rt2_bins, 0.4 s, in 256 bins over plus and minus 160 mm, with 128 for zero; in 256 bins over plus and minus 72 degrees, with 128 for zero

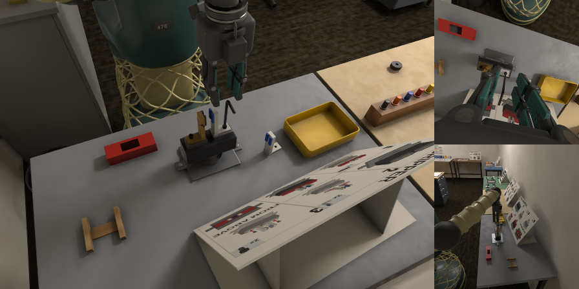R 671 48 197, 1 -1 -100, -9 100 -1, 34. Camera 1069 -88 601, -55 17 -81, 30 96 0

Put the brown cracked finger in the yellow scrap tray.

0 129 127 141 128 128 125 178
